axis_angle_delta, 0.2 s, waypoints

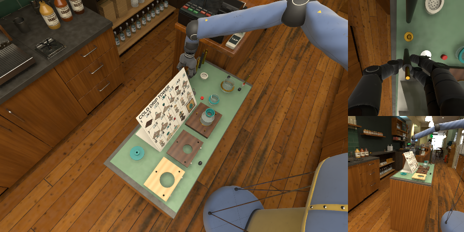R 931 -403 975, 0 0 -100, -100 0 0, 6, tips 0 -16 176, 15 18 178, -15 8 176. Base. Camera 593 352 1910, 21 -43 -88, -82 -56 8

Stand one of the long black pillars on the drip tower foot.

position: 0.0 0.0 1.0; gripper: 0.0; thumb: 0.0 0.4 -0.2; index: 0.0 -0.6 -0.2; middle: 0.0 0.0 0.0
base: 0.0 0.0 0.0
